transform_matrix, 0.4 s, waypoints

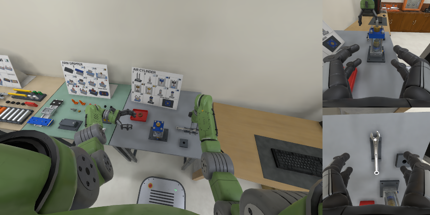R 523 -154 106, 0 0 -100, -100 0 0, 116, tips 18 -65 147, 18 67 148, -18 66 147, -18 -67 147. L 461 259 160, 0 -97 -26, -100 0 0, 72, tips 18 44 147, 18 -44 147, -18 -43 147, -18 44 146. Base. Camera 106 12 846, 58 8 -81, 14 -99 0
right matrix: -0.005 -1.000 -0.003 0.523 -1.000 0.005 0.002 -0.154 -0.002 0.003 -1.000 0.106; gripper: 0.116; thumb: 0.018 -0.065 0.147; index: 0.018 0.067 0.148; middle: -0.018 0.066 0.147; ring: -0.018 -0.067 0.147
left matrix: 0.000 -1.000 0.000 0.461 -0.256 0.000 -0.967 0.259 0.967 0.000 -0.256 0.160; gripper: 0.072; thumb: 0.018 0.044 0.147; index: 0.018 -0.044 0.147; middle: -0.018 -0.043 0.147; ring: -0.018 0.044 0.146
base: 0.000 0.000 0.000

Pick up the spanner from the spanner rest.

right matrix: -0.005 -1.000 -0.003 0.522 -1.000 0.005 0.002 -0.155 -0.002 0.003 -1.000 0.087; gripper: 0.091; thumb: 0.018 -0.055 0.147; index: 0.018 0.050 0.147; middle: -0.018 0.049 0.147; ring: -0.018 -0.048 0.147
left matrix: -0.002 -1.000 0.003 0.461 -0.263 -0.002 -0.965 0.259 0.965 -0.002 -0.263 0.159; gripper: 0.073; middle: -0.018 -0.044 0.147; ring: -0.018 0.044 0.147
